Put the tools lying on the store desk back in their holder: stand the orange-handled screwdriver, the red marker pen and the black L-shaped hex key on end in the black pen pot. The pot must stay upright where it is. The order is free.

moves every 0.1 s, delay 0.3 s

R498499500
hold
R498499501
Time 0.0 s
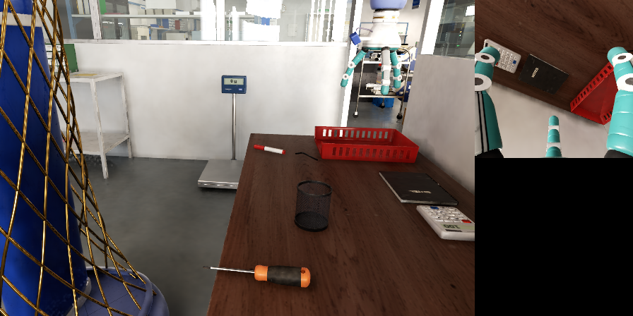C520 R593528469500600500511500599142t500418647i571541647m429541647e529441456

hold
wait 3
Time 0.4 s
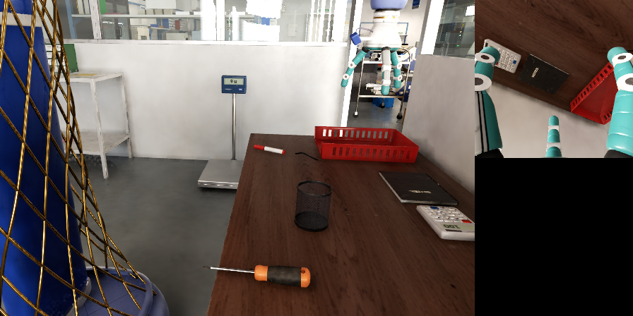C520 R593528469500600500511500599142t500418647i571541647m429541647e529441456

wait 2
R497498502t500501500i499500500m501500500
R495493508500496499500t500512500i490494500m510494500e497509500
R493487517499492499500e493508504
R492481525499489498500t500511499i491495499m509495499e492504509
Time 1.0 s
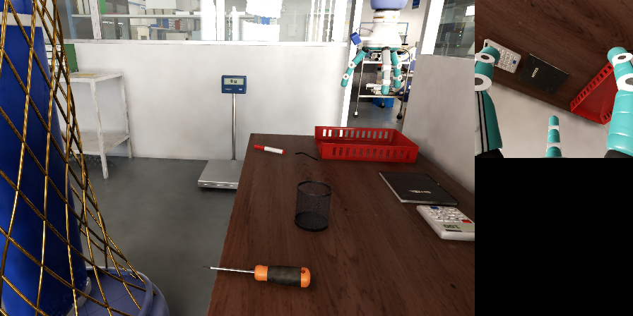C520 R593528469500600500511500599142t500418647i571541647m429541647e529440456

R490474533499486498500t500507499i491495499m509495499e491498516
R488468540499484498500t500506500i490495500m510495500e489494524
R485464545499482498500t500505500i490494500m510494500
R485460547499481498500t500506500i489494500m511494500
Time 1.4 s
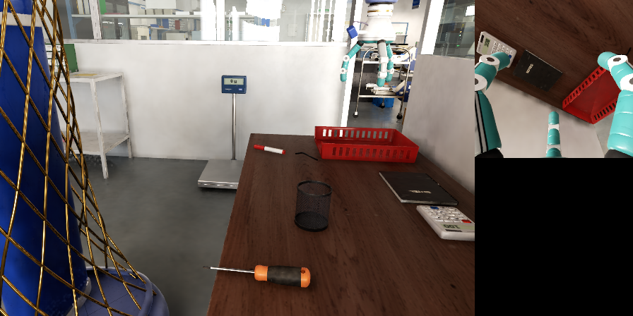C520 R591523475501600499501501600122t500431647i560534647m440534647e526444458

R483460548499481498500t500507500i490494500m510494500
R483459547500482498500t500508500i490494500m510494500
R481459547500482497500t500508500i490494496m510494496
R479460546500482498500t500508500i490494493m510494493
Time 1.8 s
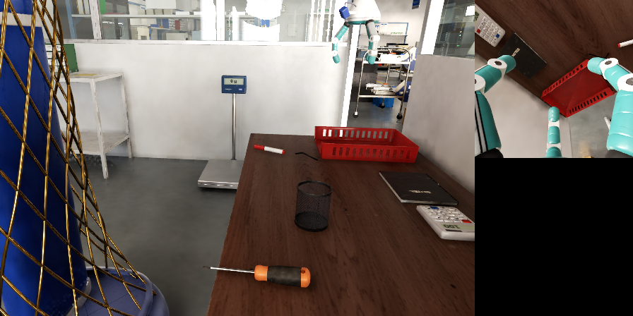C520 R586510491504600499479502598098t500439646i547528647m453528647e521443467

R478461547500481498500t500509500i492495492m508495492
R478462547500480497500t500510499i495497494m505497494
R476464546500480497500t500512494i496498495m504498495
R474468545500479498500t500512490
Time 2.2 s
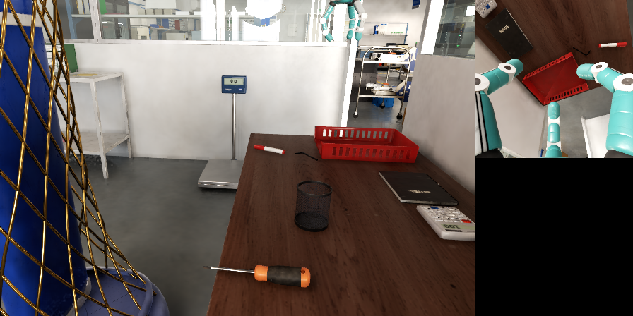C520 R579496508508600500457503590072t500448646i535520642m465520642e516437478

R475473542501479498500t500507494e491470508
R476480538501479498500t500504495e493466499
R478486532501479497500t500502497e496462491
R482493524502483498500t500502501i496497498m504497498e497470490
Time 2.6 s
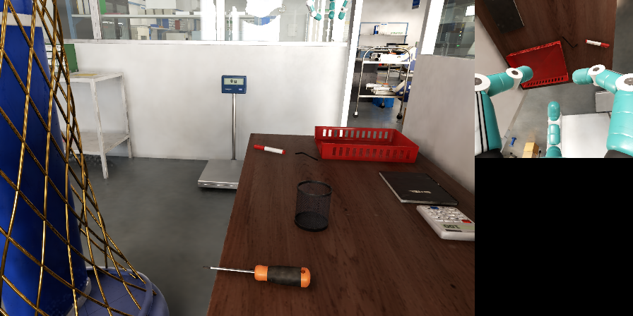C520 R571483525512599503436505576054t500463639i530517636m470517636e510429487

R489497513501490499500t500499500i500500499m500500499
Rt500501500i498499499m502499499
R499499501501499500500t500500497i502501500m498501500
hold
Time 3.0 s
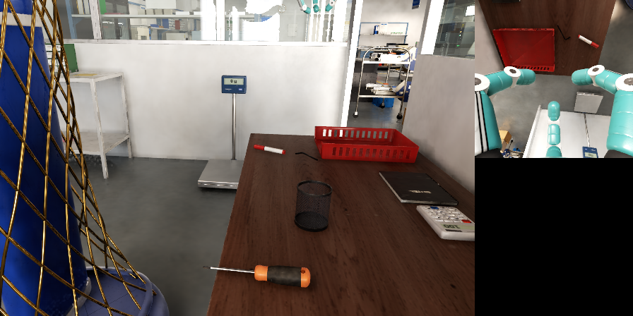C520 R565478536514599506420507559050t500466637i528516635m472516635e508416486

hold
R499500500
R499504500e500505500
R499509500e501510500
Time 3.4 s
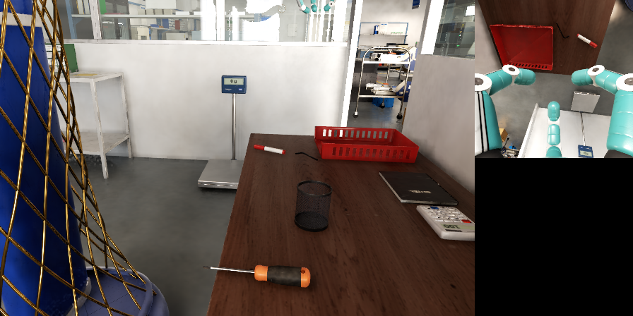C520 R564479536513599507419507558051t500466635i529517635m471517635e508414485

R498515500e500517500
R499520500e501521500
R498526500e501524499
R499528501e501525500
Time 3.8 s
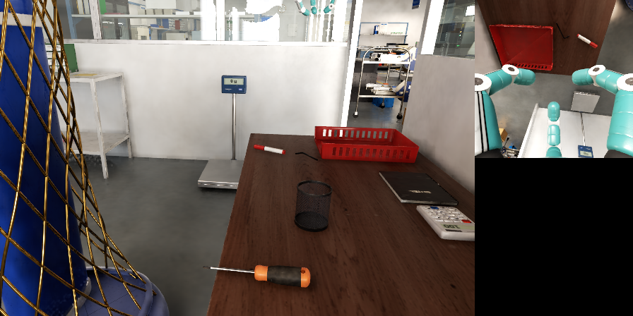C520 R564481536514599507419507558052t500466635i529517635m471517635e508416485

R499528501e501526500
R499526501e501527500
R499525500e501527500
R499521500e501523500
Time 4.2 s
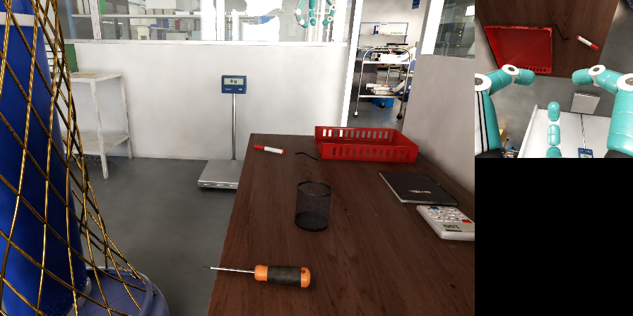C520 R564491536513599507419507558052t500466635i529517635m471517635e508424485

R499522500e501523500
R498522501e501523500
R499524500e501525500
R499524500e501525500
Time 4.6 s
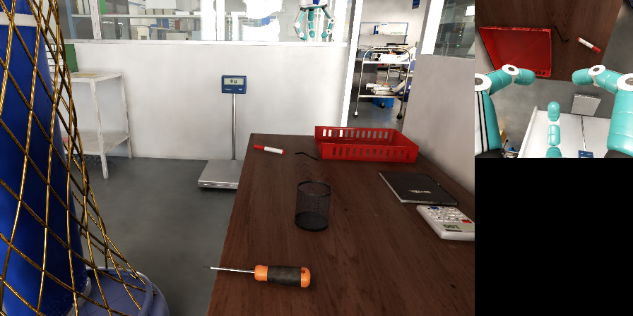C520 R564500536513599507419507558052t500466635i529517635m471517635e508434485

R499523500e501524500
R498522501e501523500
R499524501e501525500
R499526500e501527500
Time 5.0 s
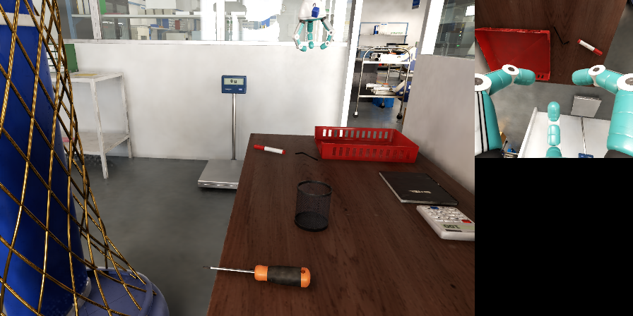C520 R564509536513599507419507558052t500466635i529517635m471517635e508443485

R499525500e501526500
R499524500e501525500
R499524500e501525500
R499523500e501525500
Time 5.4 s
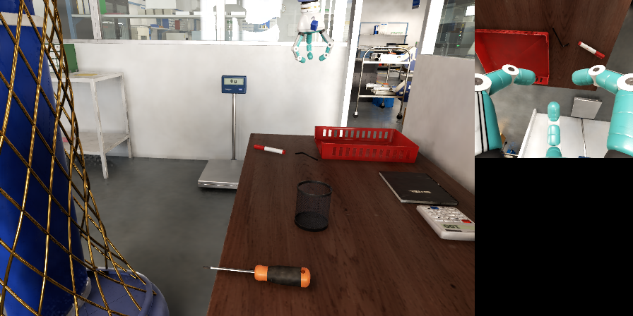C520 R564518536513599507419507558052t500466635i529517635m471517635e508452485

R499523501e501525500
R499521501e501524501
R499517500e501519500
R499510500e502513500
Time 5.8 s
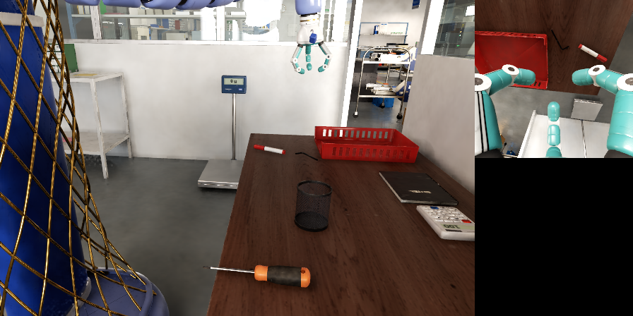C520 R564528536514599508419507558052t500466635i529517635m471517635e508463485

hold
hold
hold
R499501500
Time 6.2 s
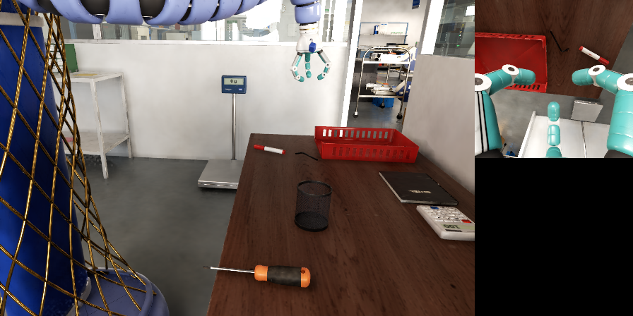C520 R564532537514599508419507558052t500466635i529517635m471517635e508469485

R499504500e501504500
R499508500e501509500
R499514500e501515500
R499520500e501521500
R499525500e500524500
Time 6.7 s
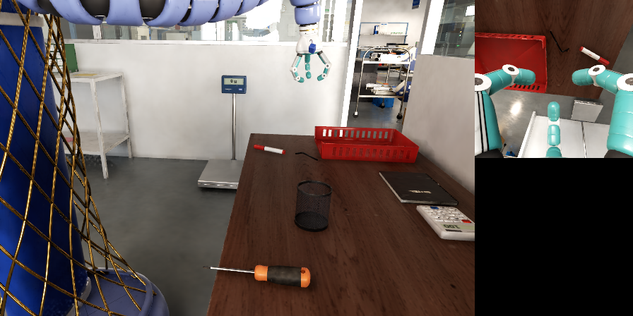C520 R564533536513599507419507558052t500466635i529517635m471517635e508469485

R499529500e500527500
R499525500e500525500
R499525501e501524500
R499524501e501524500
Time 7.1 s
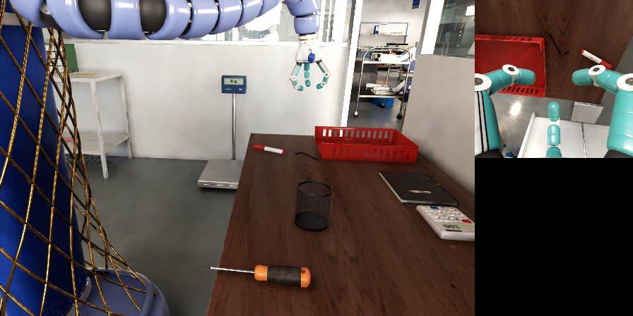C520 R564541536513599507419507558052t500466635i529517635m471517635e508476485

R499525500e500526500
R499524500e500526500
R499525500e500526500
R499524500e500525500
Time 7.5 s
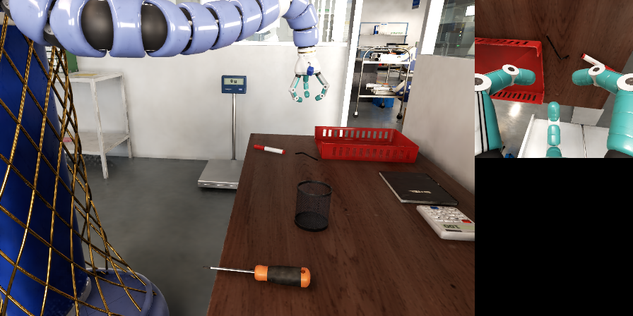C520 R564551536513599507419507558052t500466635i529517635m471517635e508485485

R499525500e501526500
R499522501e501523500
R499523501e501524500
R499525500e500526500
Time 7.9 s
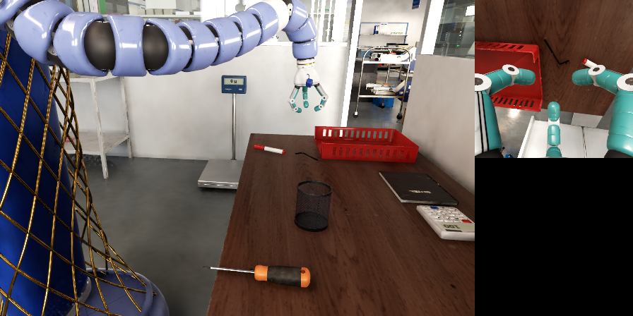C520 R564560536514599507419507558052t500466635i529517635m471517635e508494485

R499525500e501527500
R499527500e500527500
R499526500e500527500
R499526500e500526500
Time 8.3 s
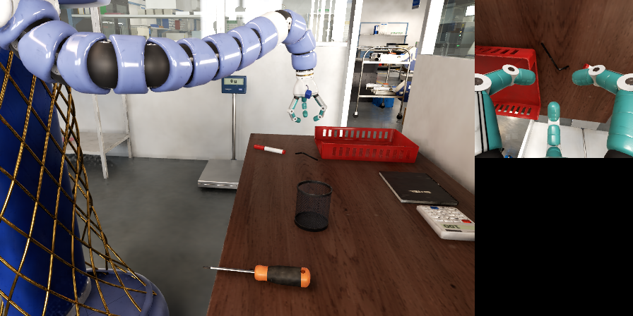C520 R564569536513599507419507558052t500466635i529517635m471517635e508503485

R499524500e500525500
R499522501e501524500
R499520501e501523501
R499515501e501519501
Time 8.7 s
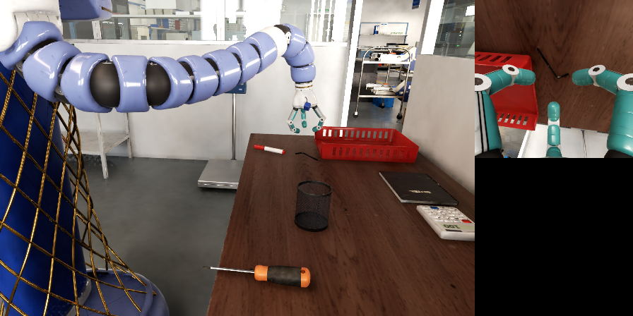C520 R564579536514599507419507558052t500466635i529517635m471517635e508513485

R499510500e501513500
hold
hold
hold
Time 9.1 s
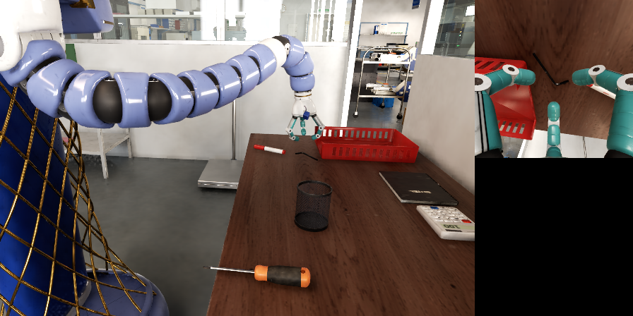C520 R564586537514599508419507558052t500466635i529517635m471517635e508522485

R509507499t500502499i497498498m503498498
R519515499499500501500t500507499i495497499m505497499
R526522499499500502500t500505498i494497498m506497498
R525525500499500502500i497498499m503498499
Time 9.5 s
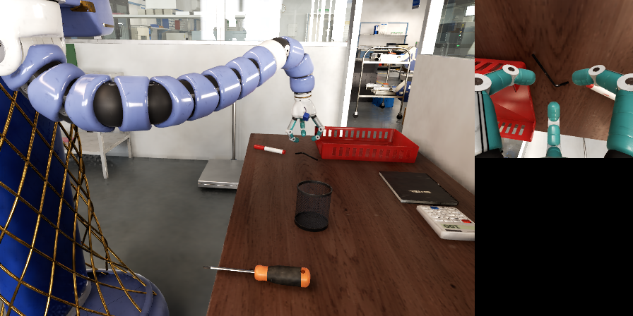C520 R564587536514599508419507558052t500466635i529517635m471517635e508523485

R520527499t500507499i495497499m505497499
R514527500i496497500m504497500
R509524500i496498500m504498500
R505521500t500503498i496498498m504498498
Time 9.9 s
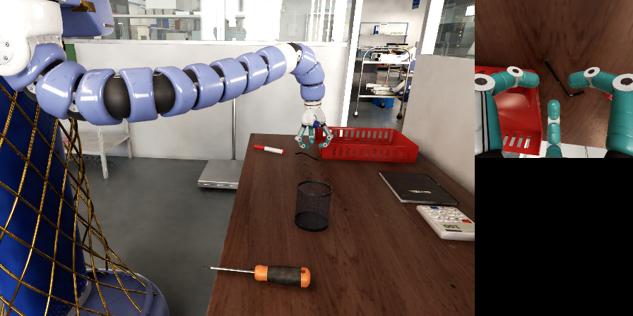C520 R573595536511599507418505557041t500471633i524514633m476514633e514520488

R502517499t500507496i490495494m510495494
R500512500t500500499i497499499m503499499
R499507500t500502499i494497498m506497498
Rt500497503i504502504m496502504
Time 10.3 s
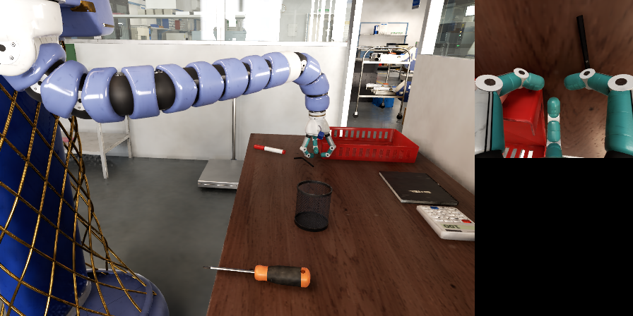C520 R577603536511599506418505557028t500478632i519511632m481511632e517523491

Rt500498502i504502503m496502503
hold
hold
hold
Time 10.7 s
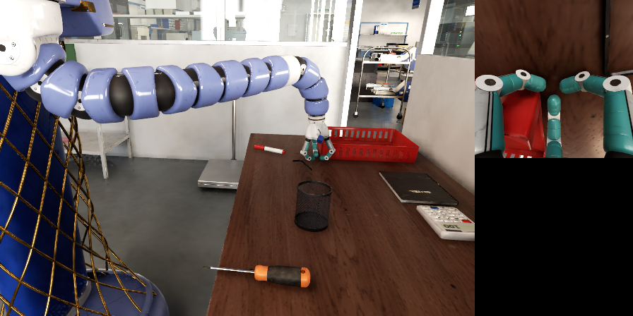C520 R577606536511599506418505557022t500480632i516509631m484509631e517525492

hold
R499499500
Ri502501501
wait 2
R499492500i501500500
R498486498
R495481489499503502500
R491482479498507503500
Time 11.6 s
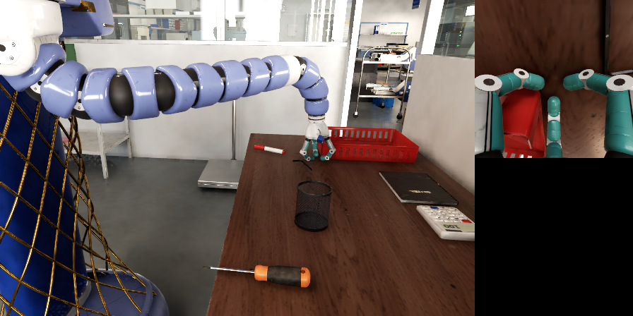C520 R577606536511599506418505558028t500478633i519511633m481511633e517525491

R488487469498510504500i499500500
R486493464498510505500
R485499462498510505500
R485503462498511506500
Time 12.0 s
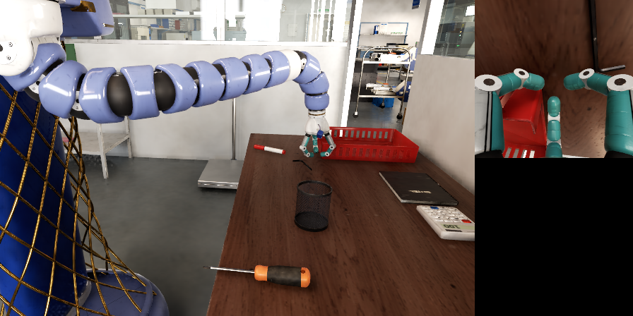C520 R575600532510599505420505560028t500478633i520511633m481511633e517521488

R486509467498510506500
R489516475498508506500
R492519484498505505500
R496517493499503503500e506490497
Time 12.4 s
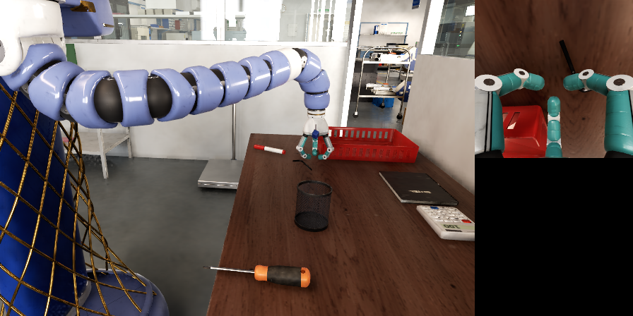C520 R570599519506600502429503570028t500478633i519511633m481511633e515523476

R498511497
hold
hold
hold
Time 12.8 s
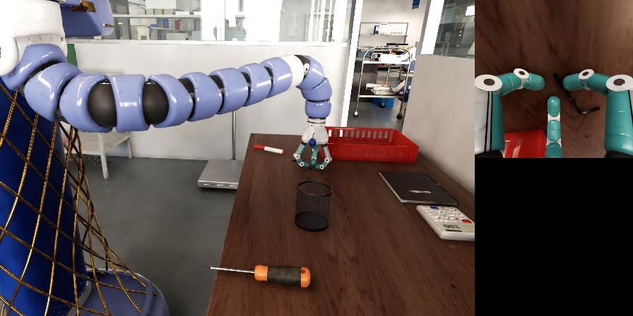C520 R567605513500600500434500575028t500478633i519511633m481511633e516526472

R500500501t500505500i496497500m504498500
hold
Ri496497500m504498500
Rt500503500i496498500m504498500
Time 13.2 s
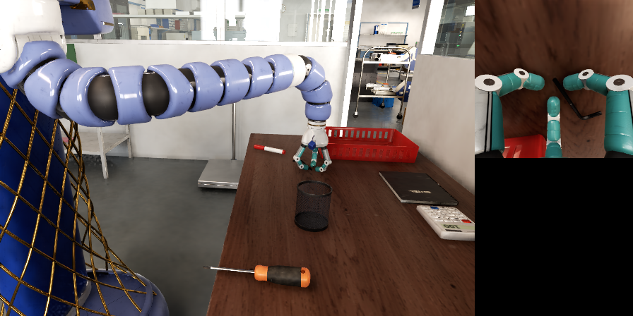C520 R567607512499600500435500576028t500478632i519511633m481511632e517523472

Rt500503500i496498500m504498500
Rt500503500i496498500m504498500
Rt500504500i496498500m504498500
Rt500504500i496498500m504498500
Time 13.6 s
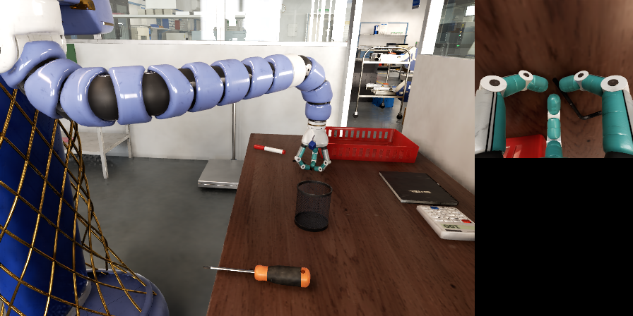C520 R567607512499600500435500576015t500484632i513507632m486508632e517523472

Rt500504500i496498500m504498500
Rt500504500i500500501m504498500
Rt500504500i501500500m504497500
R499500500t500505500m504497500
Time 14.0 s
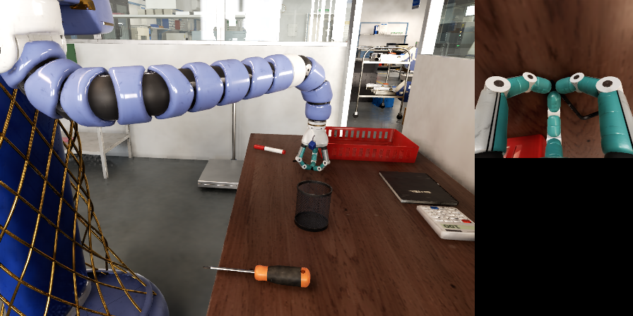C520 R567607512499600500435500576007t500488632i510506632m490506632e517523472

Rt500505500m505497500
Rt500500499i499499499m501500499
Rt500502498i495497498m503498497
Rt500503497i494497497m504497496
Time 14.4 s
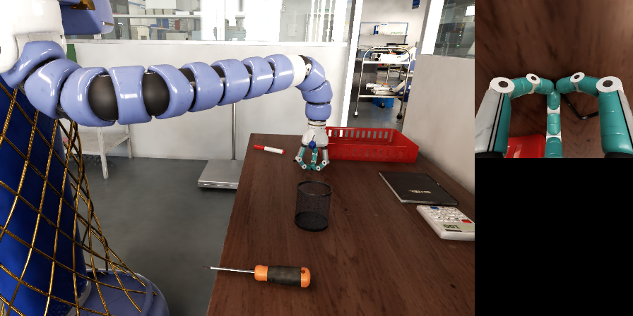C520 R567606512500600500435500576003t500492633i511506633m493504633e517523472

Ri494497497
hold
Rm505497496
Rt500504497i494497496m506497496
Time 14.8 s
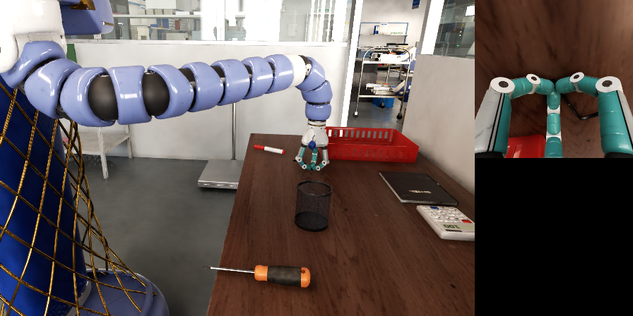C520 R567607512499600500435500576002t500492633i510506633m493503633e517523472

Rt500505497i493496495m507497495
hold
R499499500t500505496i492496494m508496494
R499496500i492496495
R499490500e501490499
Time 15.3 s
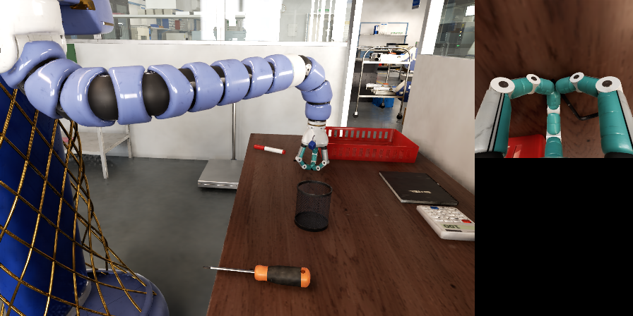C520 R567607512499600500435500576002t500492633i510506633m493503633e517523472

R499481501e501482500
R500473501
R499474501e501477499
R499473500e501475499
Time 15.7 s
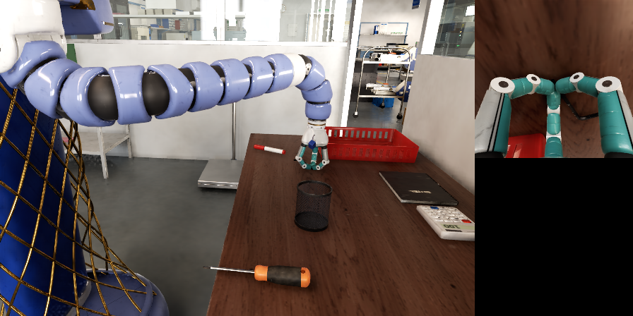C520 R567605512499600500435500576002t500492633i510506632m493503633e517522472

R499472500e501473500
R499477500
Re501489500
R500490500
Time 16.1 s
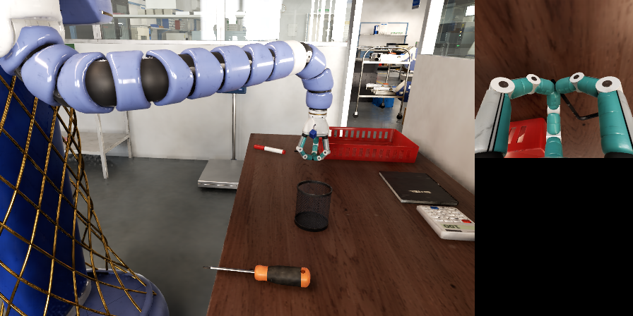C520 R567596512500600500435500576002t500492633i510506632m493503633e516513472

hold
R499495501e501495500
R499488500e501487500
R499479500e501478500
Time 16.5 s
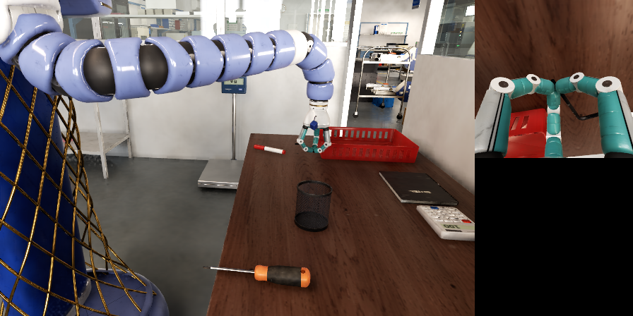C520 R567590512499600500435500576002t500492633i510506632m493503633e517507472

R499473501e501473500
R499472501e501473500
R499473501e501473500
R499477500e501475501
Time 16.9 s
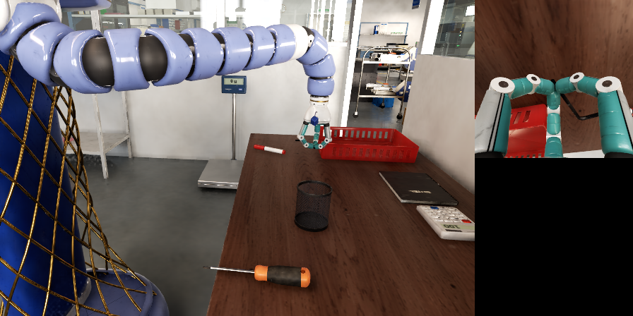C520 R567585512499600500435500576002t500492633i510506632m493503633e517500472

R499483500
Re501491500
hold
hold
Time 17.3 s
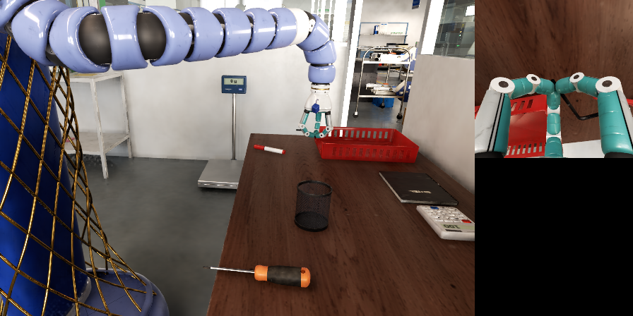C520 R567576512499600500435500576002t500492633i510506632m493503633e517493472

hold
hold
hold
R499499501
